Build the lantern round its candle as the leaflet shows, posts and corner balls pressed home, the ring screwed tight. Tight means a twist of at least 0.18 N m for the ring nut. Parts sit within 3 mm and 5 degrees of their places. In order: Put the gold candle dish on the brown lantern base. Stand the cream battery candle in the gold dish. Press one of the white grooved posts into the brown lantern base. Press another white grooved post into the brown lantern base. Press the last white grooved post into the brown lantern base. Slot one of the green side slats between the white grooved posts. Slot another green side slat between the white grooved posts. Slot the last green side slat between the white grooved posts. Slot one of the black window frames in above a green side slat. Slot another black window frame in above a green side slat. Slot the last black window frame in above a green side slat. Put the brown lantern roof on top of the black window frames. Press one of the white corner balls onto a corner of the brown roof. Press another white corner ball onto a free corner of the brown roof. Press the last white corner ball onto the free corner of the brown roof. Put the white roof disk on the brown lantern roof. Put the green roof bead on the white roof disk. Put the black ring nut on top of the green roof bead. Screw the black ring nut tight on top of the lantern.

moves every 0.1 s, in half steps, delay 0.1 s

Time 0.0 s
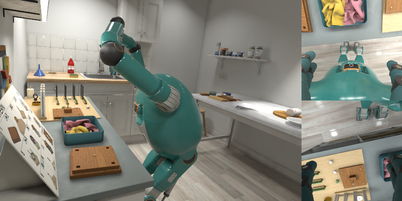C514 R438539580500600500530500405126t500425646i512574647m488574647e466500647 L452532520500600500470500595126t500575645i512426647m488426647e459509455

hold
R502494500e512488498 L502494500
R502478502500500502500e535462493 L504478501500500502500e507476503
R504458501e553436487 L504458501e513458504
R506446501498500502500e558424482 L506446501498500502500e516448507
R504442501e559422478 L504442501e516448507
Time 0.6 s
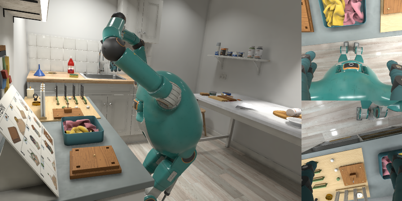C514 R439531580498600500530500405126t500425646i512574647m488574647e476488644 L453523520498600500470500595126t500575645i512426647m488426647e462501456

R500452500e543430481 L500452502e515454505
R498462500e522440487 L498462500e515460501
R496470499e511446494 L496470499e516466499
R493484497502500498500e503450493 L493484497502500498500e515474495
R493500497 L491502498
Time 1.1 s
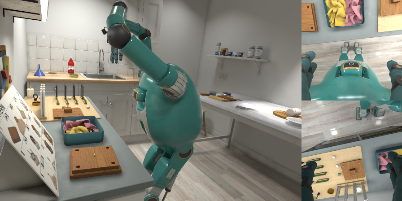C514 R438521580499600500530500405126t500425646i512574647m488574647e483471640 L453513520499600500470500595126t500575645i512426647m488426647e466490456

hold
L498504498500500498500
hold
hold
L504498489500500502500
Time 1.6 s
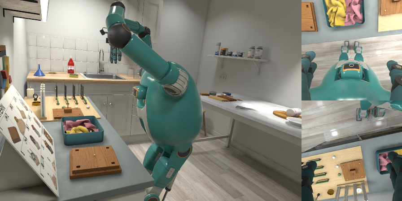C514 R438522580500600500530500405126t500425646i512574647m488574647e482471640 L452514520500600500470500595126t500575645i512426647m488426647e466491456

L505502474e517492474
L512508451499500504500e542484447
R500500500 L522512428497500507500e565480426
L528514407498500509500e590478410
L529516392497500507500e614480406
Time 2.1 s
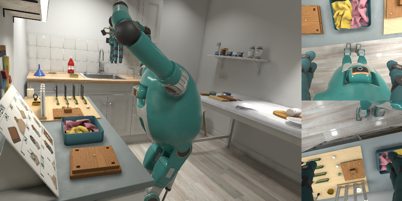C514 R438522580500600500530500405126t500425646i512574647m488574647e482471640 L456517504496600499470500595126t500575645i512426647m488426647e479488439

R502496500500500500500 L532512387498500509500e617494411
L532518387498500509500e600524419
L532516387496500509500e596536428
L530518386495500507500e601542435
L532516387498500509500
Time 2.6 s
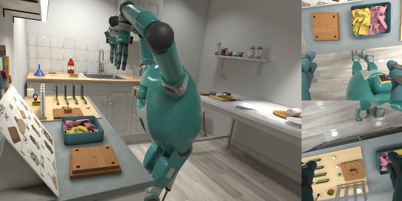C514 R438522580500600500530500405126t500425646i512574647m488574647e482471640 L464522473487599496470500595126t500575645i512426647m488426647e509493417

L533516389498500509500
L532518387496500509500
L530518388495500507500
L530520386495498507500
L530518388496498509500
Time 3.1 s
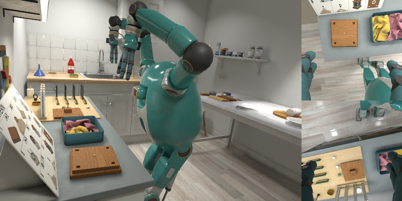C514 R438522580500600500530500405126t500425646i512574647m488574647e482471640 L472527442479598494470499595126t500575645i512426647m488426647e540505410

L531516390496500509500
L530516398496500509500
L523514412495500507500
L519510431497500505500
L511506453499500504500
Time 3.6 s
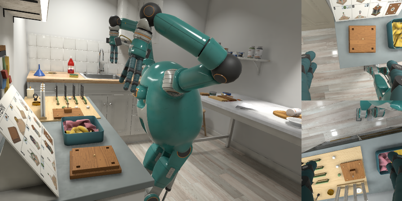C514 R438522580500600500530500405126t500425646i512574647m488574647e482471640 L479531416472596492470499595126t500575645i512426647m488426647e561510415

L507504474498500502500
L502500489
hold
L500500500
hold
hold
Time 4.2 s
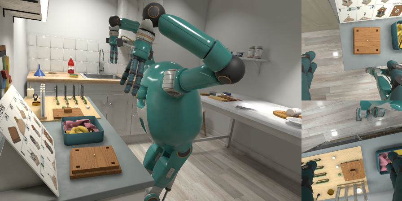C514 R438522580500600500530500405126t500425646i512574647m488574647e482471640 L480531413472595491470500595126t500575645i512426647m488426647e563511416

R498498500
R497498505498500500500
R494496509496502501500
R489494516495504503500e507506515
R486492521493506504500e512508518 Le497506496
R485490526493506504500e511512522
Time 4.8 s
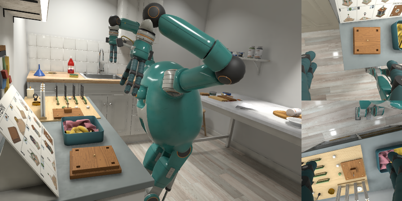C514 R436521583498600497528497404126t500425646i512574647m488574647e483472643 L480531413471595491470500595126t500575645i512426647m488426647e563511415

R482490530491506504500e508518527
R478490535489506504500e508522531
R477492537489508504500e507524533
R476494542487508505500e508528537
R474496544485508505500e506532538
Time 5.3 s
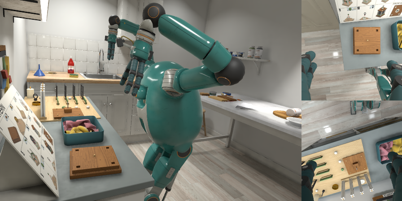C514 R430518592494599486522488403126t500425646i512574647m488574647e485479652 L480531413471595491470500595126t500575645i512426647m488426647e562512415

R472500544484506503500e502536538
R470506545484506501500
R470510545484504501500
R468516541486504501500e489544535
R466522535485502499500e482546530
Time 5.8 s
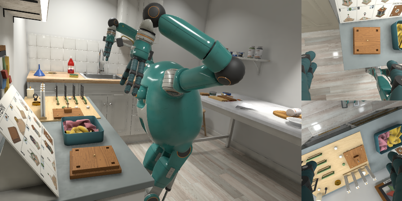C514 R422519604491595471517473405126t500425646i512574647m488574647e484490663 L480531413471595491470500595126t500575645i512426647m488426647e562512415

R465528529487498498500e475546528
R466534521487496496500e468548525
R464536515489496496500e465546519
R462540506491494496500e458544513
R465540497493492495500e455538507
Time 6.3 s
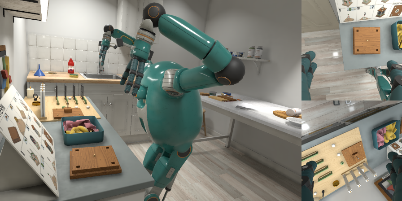C514 R413528610494591459518461410126t500425646i512574647m488574647e475503669 L480531413472595491470500595126t500575645i512426647m488426647e562512415

R465540489497490496500e451532502
R466540482499488496500e450526496
R467540476501486496500e449520490
R470538473504484497500
R472534471506484499500e451510479
